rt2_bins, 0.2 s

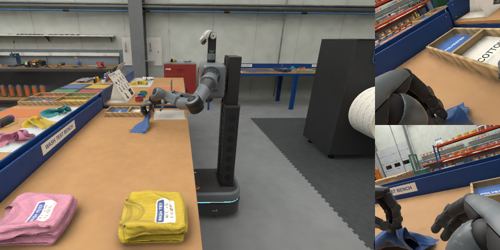R 468 -28 85, 19 81 -55, 98 -11 17, 42, tips 17 17 124, 26 76 125, 6 76 125, -15 76 121. L 526 94 86, 0 -25 -97, -94 32 -8, 0, tips 17 -45 120, 24 -56 124, 6 -56 124, -13 -51 121. Base. Camera 299 1761 606, -4 -94 -35, -100 4 1

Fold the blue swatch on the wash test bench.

0 128 128 128 128 128 128 144 128 128 128 128 128 128 128 128 128 128 128 128 133 128 138 123 132 127 255 128 128 128 128 128 128 128 128 128 128 128 128 128 128 128
